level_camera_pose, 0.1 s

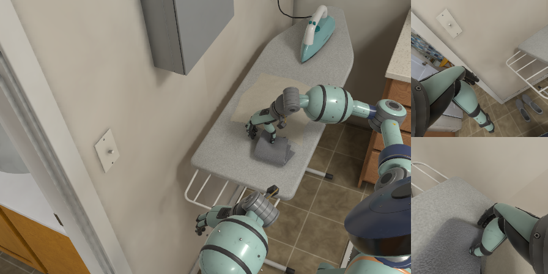R 101 1191 1069, 6 100 -3, -88 7 46, 55, tips 15 12 125, 21 82 126, 4 82 125, -12 83 122. L -36 1036 608, 0 100 0, 89 0 -46, 96, tips 15 12 123, 21 -106 124, 4 -106 125, -13 -107 122. Camera 2097, -6 74 67, 100 8 0
R525798517506600497412507546055t500500500i500500500m500500500r500500500 L491759402500600500589500454096t500500500i500500500m500500500r500500500

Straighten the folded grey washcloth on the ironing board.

R525797517506600497412507546052t499503500i500498500m500498500r500498500
